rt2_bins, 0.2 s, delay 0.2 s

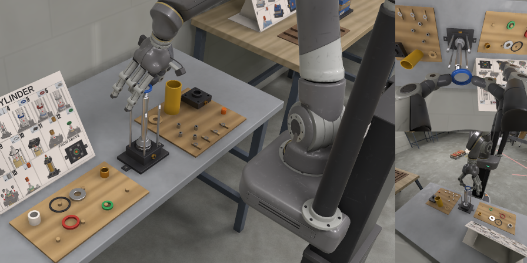R 585 41 280, 28 0 -96, 0 100 0, 40, tips 0 -32 158, 30 95 176, 0 32 160, -30 94 176. Base. Camera -253 967 1101, 44 -65 -62, -78 -62 10

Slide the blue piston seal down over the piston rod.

0 127 128 113 128 119 128 213 128 128 128 128 129 128 128 127 127 128 129 128 128 128 128
